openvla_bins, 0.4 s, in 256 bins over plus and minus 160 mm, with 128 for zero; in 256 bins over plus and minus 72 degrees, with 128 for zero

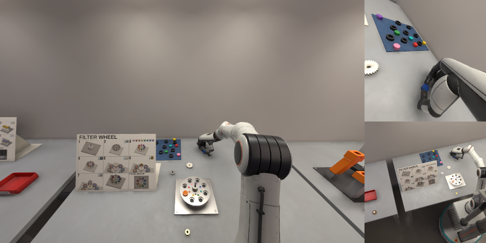R 164 232 909, 0 88 47, -58 -38 72, 9, tips 25 44 154, 26 86 156, 9 62 101, -14 57 90, -30 56 81. Base. Camera 629, 0 -88 -47

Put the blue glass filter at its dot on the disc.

128 120 123 128 128 128 0 128 129 128 128 128 128 128 128 124 128 129 123 128 130 124 128 128 128
